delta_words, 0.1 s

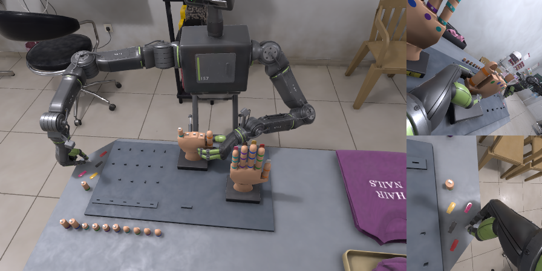R -517 841 622, 37 85 37, -61 52 -60, 0, tips 15 35 125, 17 53 126, 6 45 63, -10 43 56, -22 42 51. L -36 769 619, -98 15 11, 11 1 99, 22, tips 15 -29 124, 24 -66 125, 6 -65 125, -11 -43 56, -22 -41 51. Base. Camera 871, -3 75 66, 100 4 0

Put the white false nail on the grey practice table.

R left 9 up 14 near 8 open 23t500486500i497521500m500499506r500499503l500498505 L left 1 down 3 tipaway 0 close 15t501470489i498516495m500514494r500500500l500500500 B500500500
